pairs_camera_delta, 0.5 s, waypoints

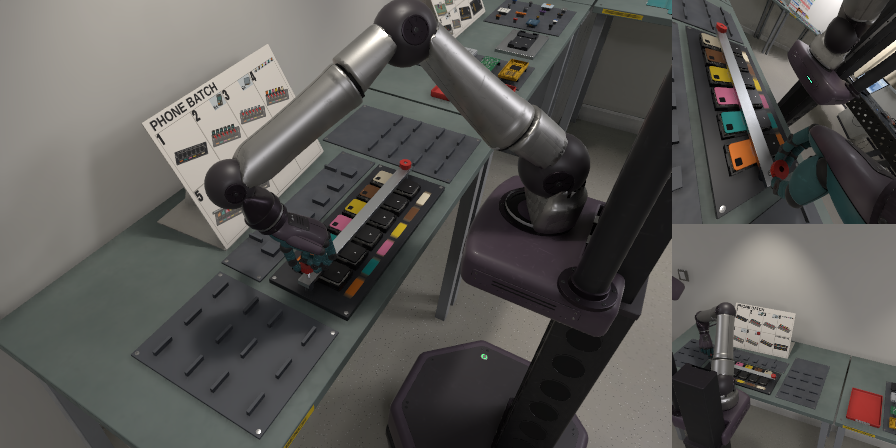R -51 74 929, 0 75 66, 99 -9 11, 20, tips 15 28 124, 24 63 125, 6 62 125, -10 43 56, -22 42 50. Camera 737, 0 -75 -67

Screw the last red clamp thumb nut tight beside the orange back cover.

position x=+0 y=+4 z=+3 grip=-15 thumb thumb_x=+2 thumb_y=+16 thumb_z=-5 index index_x=-2 index_y=-9 index_z=-3 middle middle_x=+1 middle_y=-6 middle_z=-2 ring ring_x=+0 ring_y=-1 ring_z=+0 little little_x=+1 little_y=+0 little_z=+0
